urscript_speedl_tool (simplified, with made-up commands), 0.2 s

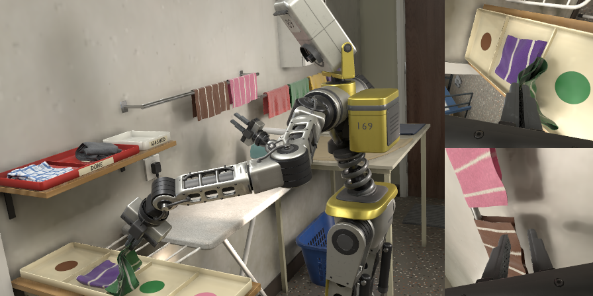R 16 393 2120, -68 -59 43, -50 81 31, 26. L -279 505 1166, -54 72 43, 69 67 -26, 3. Base. Camera 1513, -2 24 97, 99 10 0

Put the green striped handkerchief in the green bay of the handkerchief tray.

right: speedl(in_tool([0.000, 0.000, 0.000, 0.00, 0.00, 0.00]), a=5)
right: rq_move(195)
left: speedl(in_tool([0.017, 0.064, 0.023, -0.08, 0.00, -0.03]), a=5)
left: rq_move(254)
set_base([0.000, 0.000, 0.00])
